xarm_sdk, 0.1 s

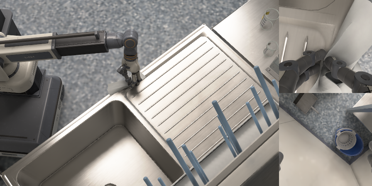R 629 23 1023, 0 0 -100, 0 100 0, 126, tips 0 -75 146, 12 74 147, -12 74 147. L 86 778 920, 40 2 -92, -55 -79 -25, 0, tips 0 7 146, 12 -7 149, -12 -14 146. Camera 808 888 2418, -41 -4 -91, -9 100 0
right.set_servo_cartesian([628.9, 22.9, 1023.0, -179.9, -0.1, 180.0])
right.set_gripper_position(850)
right.move_thumb(0.0, -74.9, 145.6)
right.move_index(11.5, 73.6, 146.7)
right.move_middle(-11.5, 73.6, 146.7)
left.set_servo_cartesian([85.8, 777.7, 919.6, -164.5, -17.8, -39.7])
left.set_gripper_position(2)
left.move_thumb(0.0, 7.2, 146.3)
left.move_index(11.5, -6.8, 148.6)
left.move_middle(-11.5, -13.5, 145.8)

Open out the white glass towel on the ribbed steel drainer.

right.set_servo_cartesian([628.9, 23.2, 1023.0, -180.0, 0.0, 180.0])
left.set_servo_cartesian([86.2, 778.0, 918.3, -164.4, -17.8, -39.7])
left.set_gripper_position(0)
left.move_thumb(0.0, -2.4, 142.1)
left.move_index(11.5, 4.1, 143.8)
left.move_middle(-11.5, -10.9, 144.9)
